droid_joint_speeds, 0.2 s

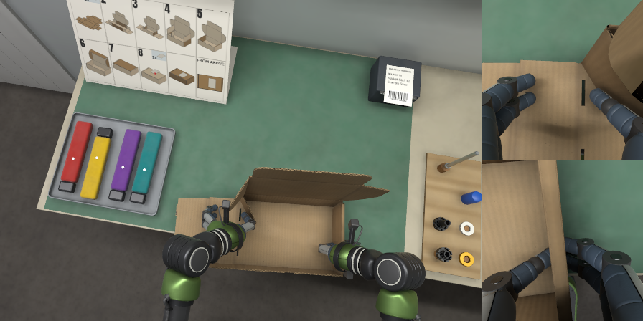R joints -4 12 88 38 -89 86, 583 -120 789, 22 -1 -98, 11 -99 4, 3, tips 0 -15 144, 12 6 146, -12 6 146. L joints 1 5 96 39 -73 79, 611 170 804, 50 5 -87, 7 -100 -2, 61, tips 0 40 145, 12 -39 146, -12 -38 147. Torso joints 604. Base. Camera 509 127 1760, 25 4 -97, 18 -98 1

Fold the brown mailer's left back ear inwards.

[0.00, 0.00, -0.01, 0.00, 0.00, 0.00, 1.00, 0.000, 0.000, 0.000, 0.000, 0.000, 0.000, 0.000, 0.000, 0.000, -0.04, -0.26, 0.22, 0.09, 0.44, -0.24, 0.52, 0.000, 0.000, 0.000, 0.000, 0.000, 0.000, 0.000, 0.000, 0.000, 0.000, 0.000, 0.000, 0.00]
